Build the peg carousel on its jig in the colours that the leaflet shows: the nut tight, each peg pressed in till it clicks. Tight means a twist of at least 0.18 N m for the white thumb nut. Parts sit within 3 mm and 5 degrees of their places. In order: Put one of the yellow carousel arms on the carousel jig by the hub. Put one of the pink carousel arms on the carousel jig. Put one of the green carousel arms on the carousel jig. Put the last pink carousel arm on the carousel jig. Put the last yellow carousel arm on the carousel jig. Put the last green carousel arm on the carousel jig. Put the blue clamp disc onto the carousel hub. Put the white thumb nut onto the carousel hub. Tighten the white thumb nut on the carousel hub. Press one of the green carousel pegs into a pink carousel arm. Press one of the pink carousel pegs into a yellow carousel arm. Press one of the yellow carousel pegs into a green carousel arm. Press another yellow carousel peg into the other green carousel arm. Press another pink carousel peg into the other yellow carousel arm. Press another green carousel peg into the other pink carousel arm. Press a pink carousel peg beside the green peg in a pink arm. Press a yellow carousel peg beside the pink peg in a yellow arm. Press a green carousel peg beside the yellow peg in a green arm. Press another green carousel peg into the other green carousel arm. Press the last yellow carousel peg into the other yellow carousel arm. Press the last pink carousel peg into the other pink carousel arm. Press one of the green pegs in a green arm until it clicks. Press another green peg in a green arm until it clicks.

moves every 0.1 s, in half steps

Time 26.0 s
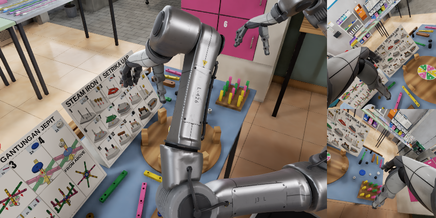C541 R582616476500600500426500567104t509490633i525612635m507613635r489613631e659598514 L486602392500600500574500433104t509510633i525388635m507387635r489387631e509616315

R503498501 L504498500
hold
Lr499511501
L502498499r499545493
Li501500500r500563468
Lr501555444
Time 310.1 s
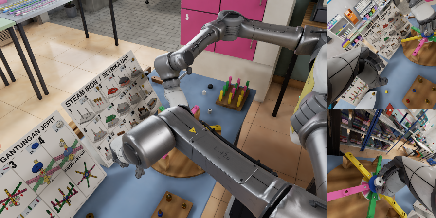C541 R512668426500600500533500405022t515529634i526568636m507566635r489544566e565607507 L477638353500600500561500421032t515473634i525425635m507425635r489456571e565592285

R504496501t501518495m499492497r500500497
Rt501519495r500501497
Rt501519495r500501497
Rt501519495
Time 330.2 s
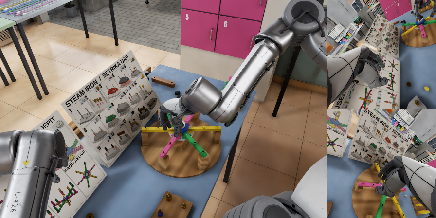C541 R504651402500600500439500579027t515528634i526573635m507572635r489544571e594570424 L427638351500600500507500400032t515473634i525425635m507425635r489456571e463591245

R550498566500494500500t500501500i500499500m500499500r500500501e564502539
R553498571500492500500t500505499i500498500m500498500r500500499e571502539
R555496575500492500500t500513496i499493499m500493498r500500498e575506538
R558498578500492500500t499496501i500502501m500502501r500500501e579508536
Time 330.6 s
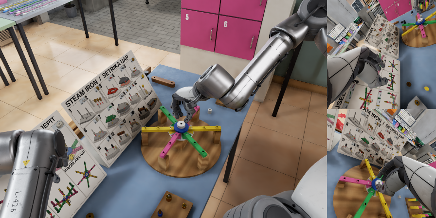C541 R515651418500600500434500575014t517537632i525569634m507567634r489544570e610571433 L428638351500600500507500400032t515473634i525425635m507425635r489456571e463591245

R558498578500492500500t499493502i500503501e580510531
R555498578500490500500r500500502e578512527
R555498578500490500500e578512522
R557498579500490500500e577514519
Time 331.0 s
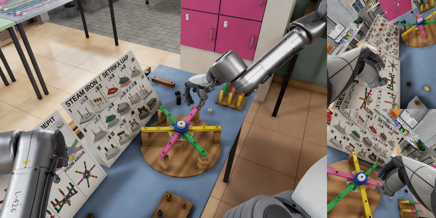C541 R527651435500600500429500570024t515531634i525571635m507571635r489543572e628573439 L428638351500600500507500400032t515473634i525425635m507425635r489456571e464591245

R558500578500490500500e574514513
R558502578500490500500e569512510
R558500578500490500500e567512506
R558498578500490500500e563510502
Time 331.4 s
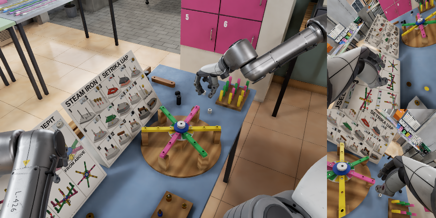C541 R537651451500600500424500565024t515530634i525571635m507571635r489543571e645575441 L428638351500600500507500400032t515473634i525425635m507425635r489456571e464591245

R557500579500490500500e555508498
R557502576500490500500e548508498
R557506576500490500500e542510498
R555510578502490501500e534512499
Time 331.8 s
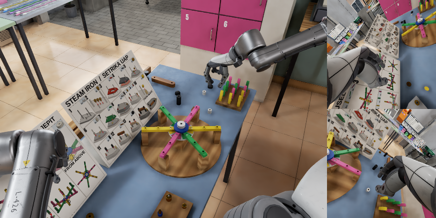C541 R551652470501600500418501558024t515530634i525571635m507571635r489543571e656577441 L428638351500600500507500400032t515473634i525425635m507425635r489456571e464591245

R554516580502492501500e524514502
R551524580500492500500
R548528577500492500500 L503498500
R545536572500492500500
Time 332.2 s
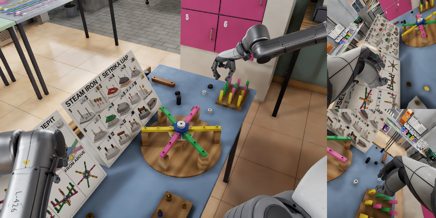C541 R562657488500600500415500552024t515530634i525571635m507571635r489543571e661581441 L428638351500600500507500400032t515473634i525425635m507425635r489456571e464591245

R540540565502494501500
R533540552502496501500
R527540540501496498500
R515536523e488522508
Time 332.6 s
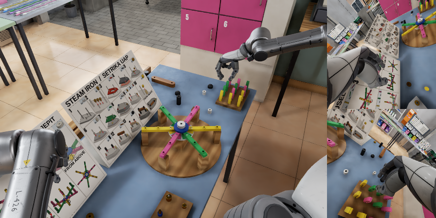C541 R569667500500600500412500548024t515530634i525571635m507571635r489543571e662589444 L428638351500600500507500400032t515473634i525425635m507425635r489456571e464591245

R507532508e489514507
R503522500502498501500e493512505
R503512497
R504506498
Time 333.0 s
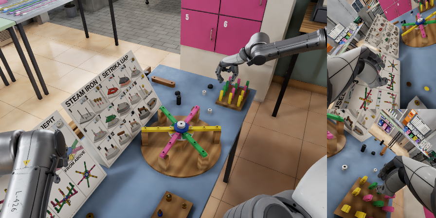C541 R569672502500600500412500547024t515530634i525571635m507571635r489543571e661591445 L428638351500600500507500400032t515473634i525425635m507425635r489456571e464591245

hold
hold
hold
R501500498t500501500m500499500
R501504498t500505499i500498499m500497499r500500499
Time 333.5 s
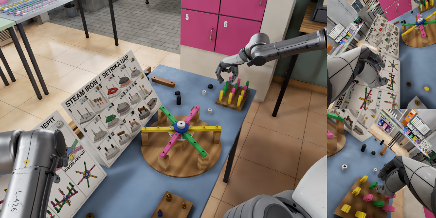C541 R569673502500600500412500547024t515531634i525571635m507571635r489543571e661591445 L428638351500600500507500400032t515473634i525425635m507425635r489456571e464591245

R501510498t500501500i500499500m500499500r499500500
R501516498t500502500m500499500r500500499
R500520500t500507499i500497500m500496499r500500498
R500524500t501515496i499493498m499493497r500500497
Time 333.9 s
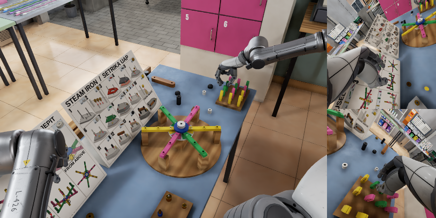C541 R569676502500600500412500547019t516534634i525570635m507568635r489544570e660593445 L428638351500600500507500400032t515473634i525425635m507425635r489456571e464591245

R503524500t500497500i501500500m500501500r500500501
R503520500t499492502i501502501
R504514498t498489502i501504501m501506502
R503508497t499496501i500501501m500502501
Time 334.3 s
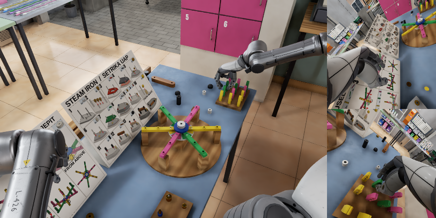C541 R569681502500600500412500547022t515531634i526570635m507570635r489543571e659596446 L428638351500600500507500400032t515473634i525425635m507425635r489456571e464591245

hold
hold
hold
Rt500502500i500497500m500498500
Rt501505500i500493500m500495500
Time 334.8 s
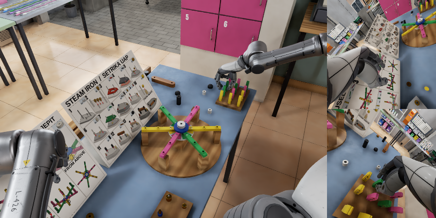C541 R569681502500600500412500547020t515532634i526568636m507569635r489544571e659596446 L428638351500600500507500400032t515473634i525425635m507425635r489456571e464591245

Rt501505500m500495500
Rt501505500i500493499m500495500
Rt501504500i500493499m500495500
Rt501504500i500494500m500495500
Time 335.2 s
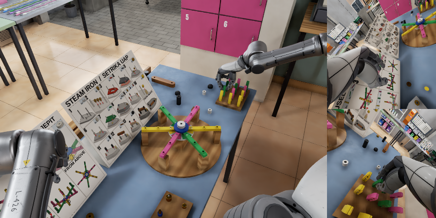C541 R569681502500600500412500547009t516536635i526561636m507563636r489544571e659596446 L428638351500600500507500400032t515473634i525425635m507425635r489456571e464591245

Rt500499500i499500500m500494500
Rt501508497i499496498m500497498
Rt502522492i497490495m499492495r500500497
Rt503528489i497488495m499491494
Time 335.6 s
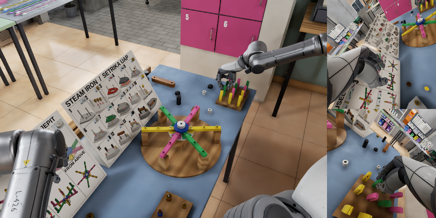C541 R569681502500600500412500547006t516538634i526560635m506561635r489544570e659596446 L428638351500600500507500400032t515473634i525425635m507425635r489456571e464591245

Rt503525490m499490494r500500497
Rt502524491i498487495m500490495r500500497
R503496500t502523491r500500497
R503492500t502523491r500500497
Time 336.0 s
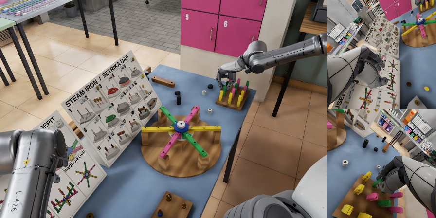C541 R569681502500600500412500547006t517538634i526559635m507561635r489544566e659596446 L428638351500600500507500400032t515473634i525425635m507425635r489456571e464591245

R501488498t502524491r500501497
R500484497t502524491r500501497
R503480497t502524491r500501497
R503474497t502524491r500501497
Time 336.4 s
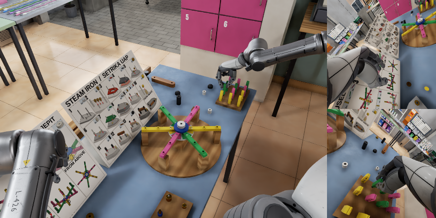C541 R569678502500600500412500547005t517538634i527560635m507561635r489545563e660594446 L428638351500600500507500400032t515473634i525425635m507425635r489456571e464591245

R503462497t502524491e498478496
R504448498t502523491r500501499
R504434498t502523491r500501499
R503426497t502523491
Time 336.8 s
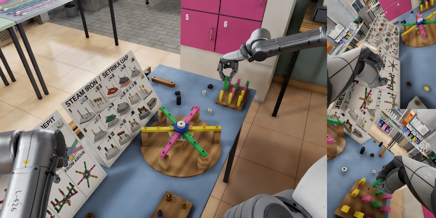C541 R569665501500600500412500547005t517539634i527560635m507561635r489546560e661589444 L428638351500600500507500400032t515473634i525425635m507425635r489456571e464590245

R496414492t502523491
R491412482500502500500t502523491e496458486
R476424463t502525490m499489495
R463446444498502499500t502523491m499490495
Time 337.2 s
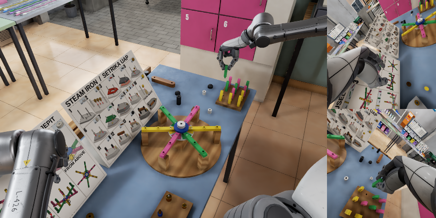C541 R565648496500600500412500548005t517539634i527560635m507561635r489546560e662580441 L428638351500600500507500400032t515473634i525425635m507425635r489456571e464591245

R454470432498504499500t502525490m499489495
R450490429500504500500t503528488i496485494m499487494
R448498424t503531486i495483493m498486493e470480499
R448498424499502502500t503532485i495482492m498485492e466482498
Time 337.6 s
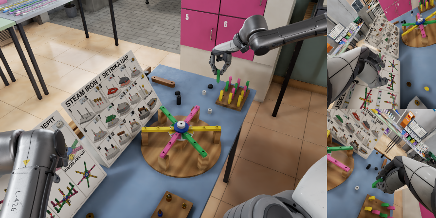C541 R553646480500600500414500550002t517541633i527561636m506557634r489546560e658574439 L427638351500600500507500400032t515473634i525425635m507425635r489456571e463591245

R449498423499504502500t503532485
R449496423500504500500t503530486i493476489m500493497
R448496422500504500500t503529486m500495498
R448500422499504502500t503529486
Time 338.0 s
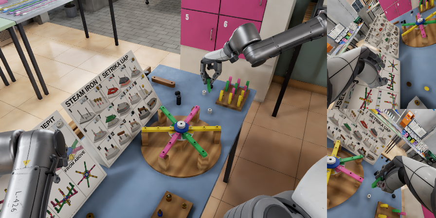C541 R541646463500600500416500554000t517543633i530561636m506554632r489546560e650572439 L428638351500600500507500400032t515473634i525425635m507425635r489456571e463591245

R448502424t503529486e448494501
R449500426499502502500t503529486i490476488e443492498
R449498423499504502500t502528486e441494496
R448498422499504502500t502528486i490475488e435496494
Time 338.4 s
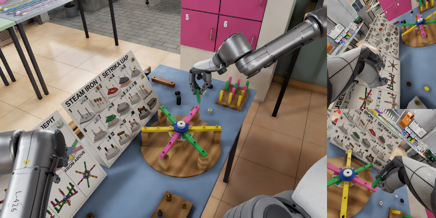C541 R529646446499600500417500556000t517543633i529561636m506554632r489546560e638570439 L428638351500600500507500400032t515473634i525425635m507425635r489456571e463591245

R449498423t502528486
R451498424502502501500t502528486i491474487m500495498
R451496427502504501500t502528486m500496498
R451494424t502528487i492473487e427490479
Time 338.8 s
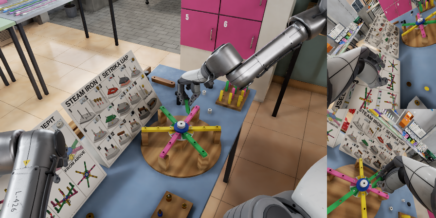C541 R517645430499600500418499558000t517543633i527562637m505553632r489546560e624569436 L428638351500600500507500400032t515473634i525425635m507425635r489456571e463591245

R450494421t502528487m501497499e426488474
R450496421500502500500t502528486i493472486m501498499e426494471
R453504428t502528487e429502473
R459510436t502528487i493471486m500499500e435506476
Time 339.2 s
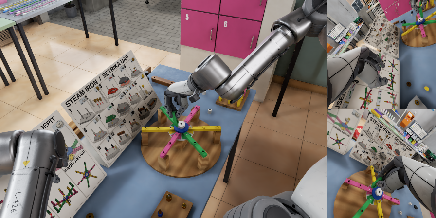C541 R506646413500600500419499559000t517543633i527563637m506553632r489546560e609567430 L427638351500600500507500400032t515473634i525425635m507425635r489456571e463591245

R468520451t502528487m500499500e445514482
R478530464t501525489i493472487m500501501e456522490
R489532481t500518493i493476489m501503502e470524499
R498530493t500518493e483522505
